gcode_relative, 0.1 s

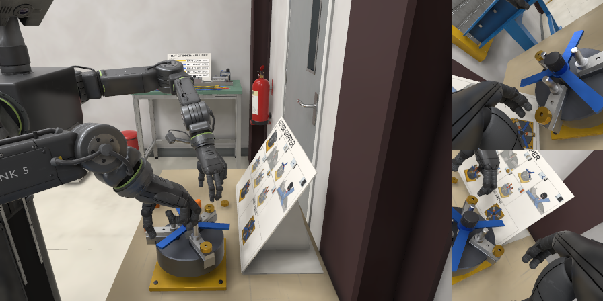R 442 -302 211, 0 0 -100, 91 42 0, 51, tips 13 7 104, 20 71 105, 5 71 105, -8 34 55, -18 33 50. L 500 -57 144, 1 0 -100, -44 90 0, 68, tips 15 7 103, 20 -74 105, 5 -73 105, -9 -34 53, -18 -33 48. Base. Camera 535 -759 542, 1 93 -38, 100 -2 -1

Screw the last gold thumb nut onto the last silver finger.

T1 G91 G1 X0.0 Y0.0 Z0.0 A0.0 B0.0 C0.0 S51.1
T2 G91 G1 X1.6 Y20.6 Z-6.6 A-0.2 B0.1 C-3.1 S55.9
T2 M100 (thumb) -0.5 -1.2 0.2
